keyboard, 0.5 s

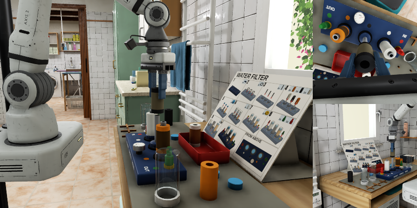R 3 99 715, 0 100 0, -59 0 81, 35. Base. Camera 309, 0 18 98, 100 0 0

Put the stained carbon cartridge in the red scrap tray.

> d71 f2 w14 q12 x9
